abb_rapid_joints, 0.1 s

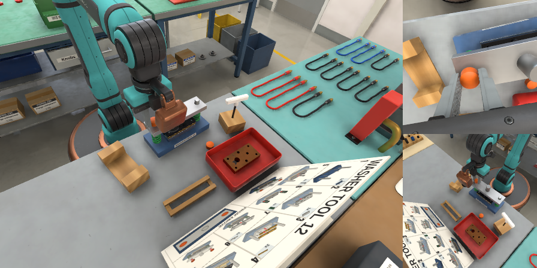R joints -8 -17 114 0 82 0, 482 59 124, 0 0 -100, -15 99 -1, 25. Camera 892 -63 575, -51 37 -77, 52 85 6
MoveAbsJ [-8.1,-16.6,113.9,-0.3,82.5,-0.2], vmax, fine, tool0;
g_MoveTo 25.0;

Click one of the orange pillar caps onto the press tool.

MoveAbsJ [-8.2,-16.6,114.2,-0.3,82.2,-0.1], vmax, fine, tool0;
g_MoveTo 0.0;
